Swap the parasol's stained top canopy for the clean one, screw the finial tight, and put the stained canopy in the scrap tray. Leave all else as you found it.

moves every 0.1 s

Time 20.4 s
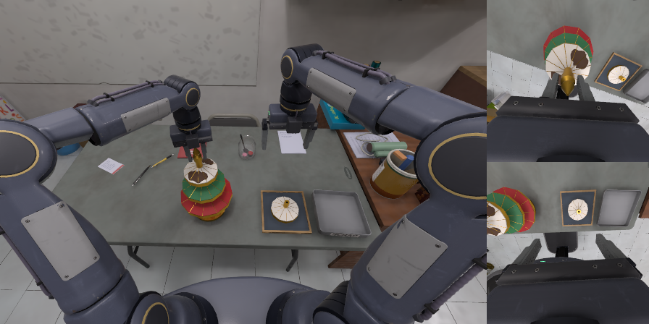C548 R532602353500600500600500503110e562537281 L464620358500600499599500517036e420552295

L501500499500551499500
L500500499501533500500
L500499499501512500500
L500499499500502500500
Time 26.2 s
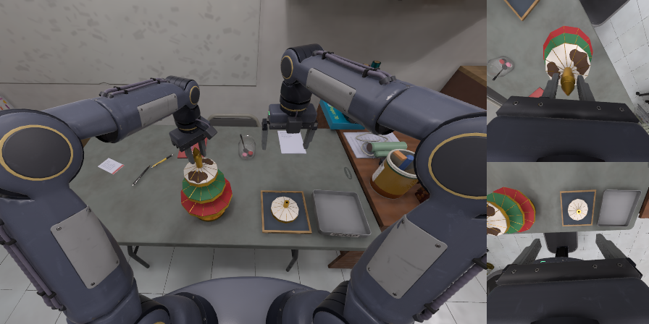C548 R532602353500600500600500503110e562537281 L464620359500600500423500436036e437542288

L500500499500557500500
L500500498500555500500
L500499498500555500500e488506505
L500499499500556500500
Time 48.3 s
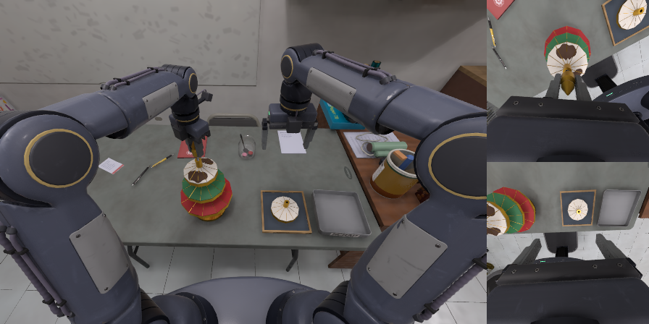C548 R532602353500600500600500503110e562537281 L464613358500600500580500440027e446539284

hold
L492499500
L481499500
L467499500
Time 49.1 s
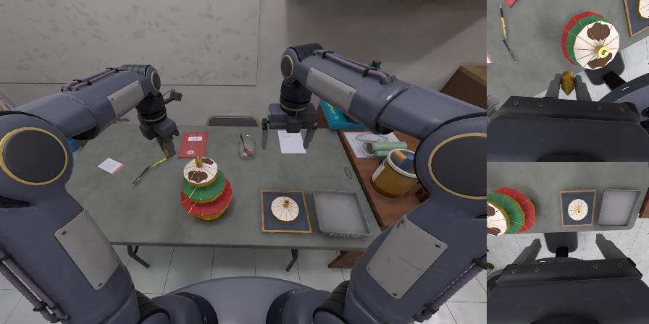C548 R531602353500600500600500503110e562537281 L439614359500600499580499440027e437540283

R483502499500500500460 L448511503
R469504501 L448518502
R457504503500500500465 L452525502
R449505503 L459533501
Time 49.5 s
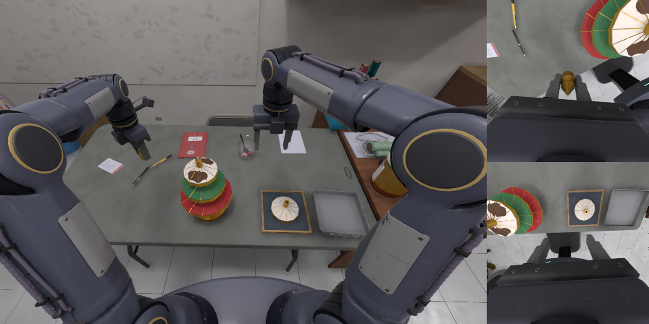C548 R519603354500600499600500503070e556538285 L417622361500600499580499440027e432543287

R448505503 L465539500
R447505503 L473546499
R448505504 L480549499
R448505505 L488551499e489517520
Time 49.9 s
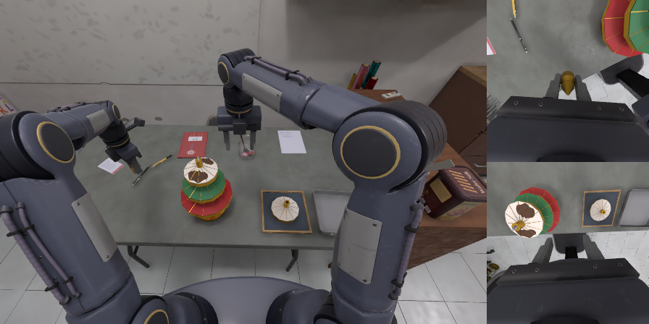C548 R496606355501600499600499503060e543542293 L405641361500600499580499440027e428549294

R449504505 L494552500
R450505504 L498552500
R450508503 L499554500
R459513502 L500553500
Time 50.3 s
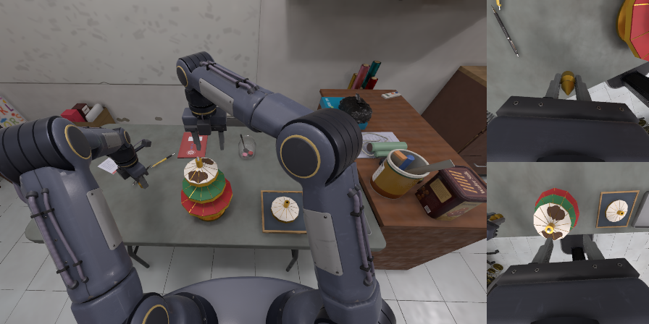C548 R474608358501600499600499503060e526551299 L402665361500600499580499440027e424558304

R470517501 L501553499
R485517500 L502550499
R494515499 L502548499
R500509499 L502535499
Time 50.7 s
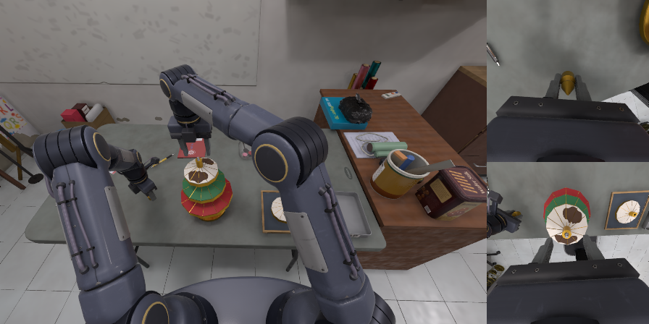C548 R465616358500600499600500503060e520556302 L403688361500600499580499440027e423570314

R501503499 L502521499
L501508500
hold
L501499499
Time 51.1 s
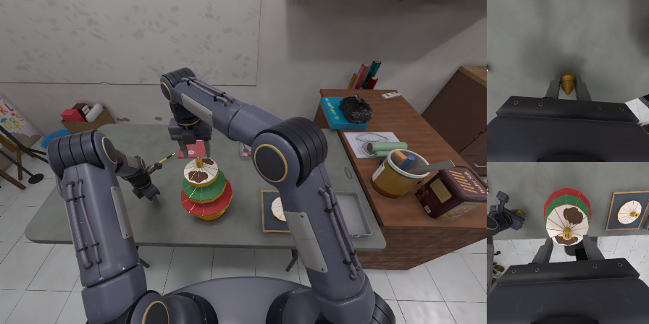C548 R465617358500600499600500503060e520556302 L403694362500600500580500440027e422574316

hold
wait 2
R502499499
R503499499 L501498500
hold
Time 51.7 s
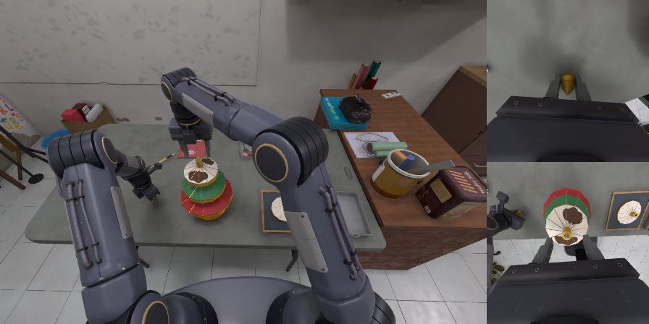C548 R465617358500600499600500503060e520556302 L403694361500600500580500440027e422574316

hold
hold
R501507498500500500480 L501503499
R500515498 L502508498
R500521498 L502510499
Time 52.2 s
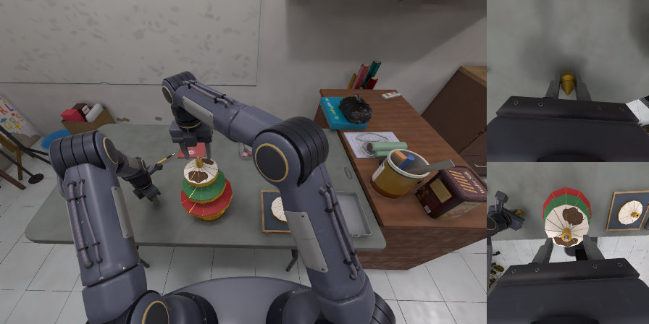C548 R465619358500600499600500503060e520556302 L403695362500600500580500440027e422575317

R501522499 L502509499
R502518499 L501506499
R501511499 L501504499
R501505498
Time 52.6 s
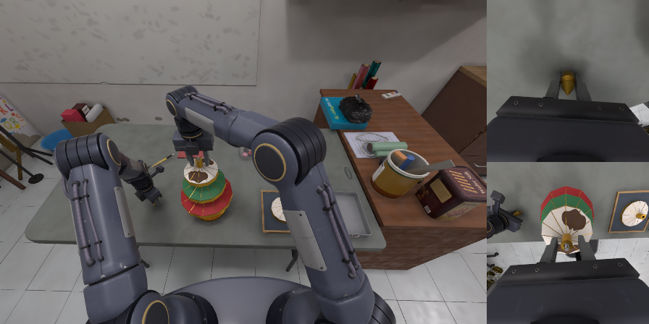C548 R465628358500600499600500503040e520557303 L403699361500600499580500440027e422578318

hold
R501499499
hold
R501499499500500500460 L501499499500500500523
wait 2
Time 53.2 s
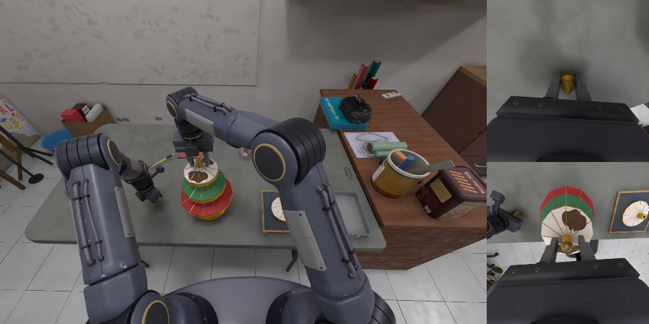C548 R465628358500600499600500503040e520557303 L404699361500600499580500440027e422578318

hold
hold
hold
hold
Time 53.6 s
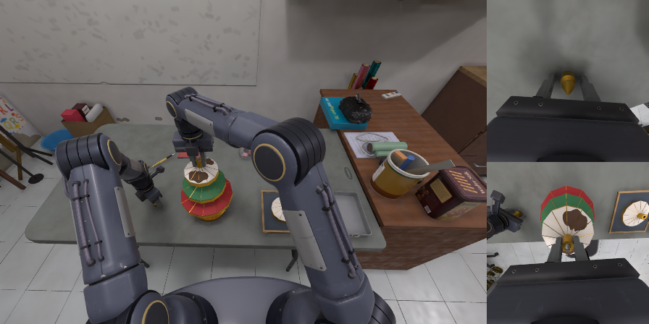C548 R465628358500600499600500503021e520557303 L404699361500600499580499440050e422578318

hold
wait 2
R502492499 L500492500500500500510
R501485499 L500484500
R501478499 L501471499
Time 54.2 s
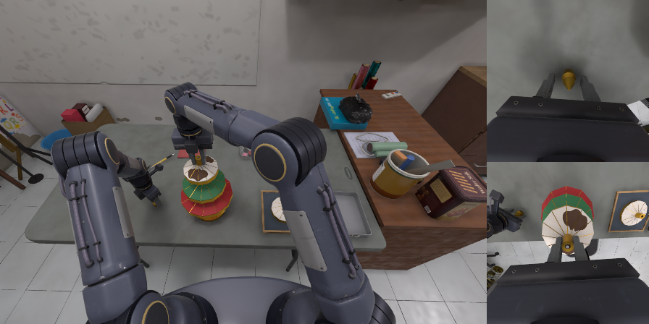C548 R465624358500600499600500503021e520557302 L403695361500600499580499440050e422576317

R501474499 L502460498e502474484
R501472499 L501454498
R501472499 L500451499
R502473498 L500453500
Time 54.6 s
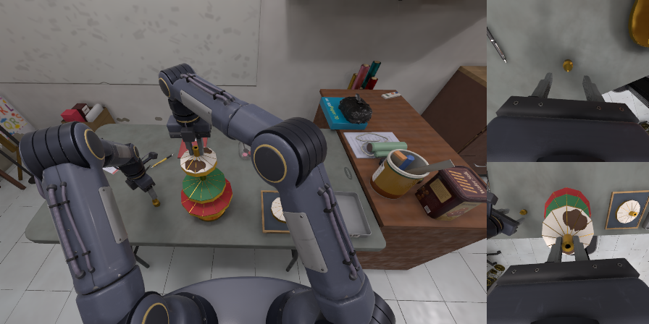C548 R465613358500600499600500503021e519556302 L403675361500600500580500440060e424564310

R502473498 L499455500
R502476499 L500466499
R502482499 L501478499
R501490499 L501490499
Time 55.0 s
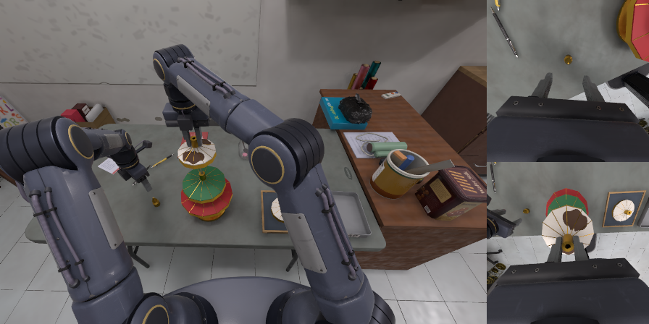C548 R465604358500600499600500503021e518556301 L403663361500600500580500440060e425557303

hold
L501499499
hold
R502499498 L501498499
R509499498 L505492499501501500500
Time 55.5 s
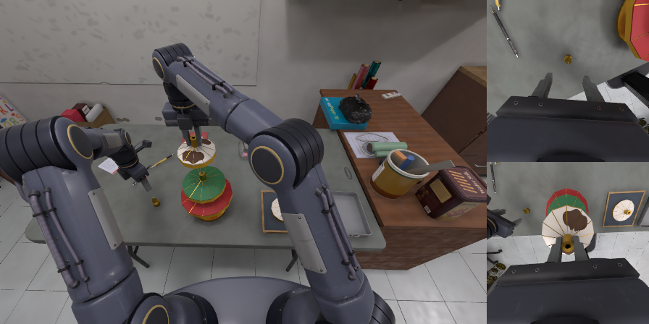C548 R465604358500600499600500503021e518556301 L403663361500600499580499440060e425556303

R518499497 L509484498501502500500
R533499497 L517471498500503501500
R545499497 L523461499500505501500
R553500496 L526454498500506500500
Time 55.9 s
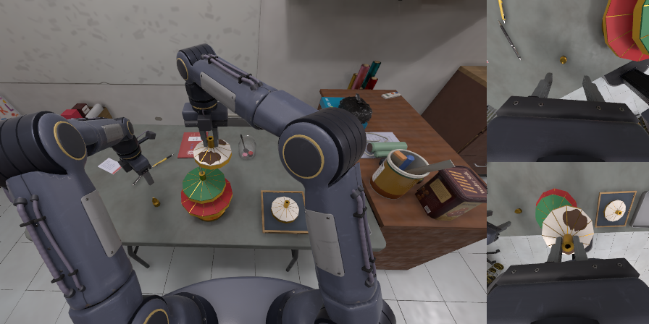C548 R480604357500600499600500503021e529549298 L411649361500600500576500435060e429550297

R555501495 L526453497500506500500
R554503494 L527455497500506500500
R553505494 L531457498499506500500
R553508494500500500500 L534460499499506500500
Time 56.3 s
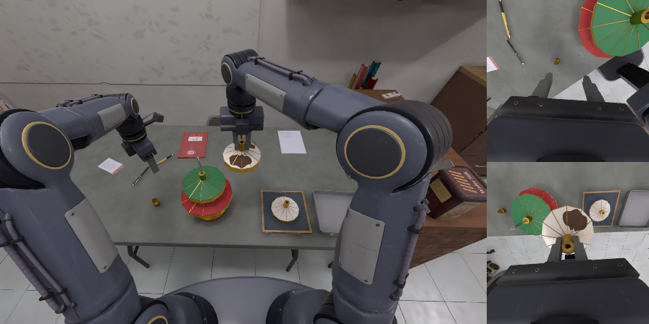C548 R503606355500600499600500503021e546541291 L423630361500600500570500428060e433543289

R553511494 L537464499500506500500
R552513494 L541469498500507500500
R552515495 L546472497500507500500e508496493
R552517495 L549477496500507499500
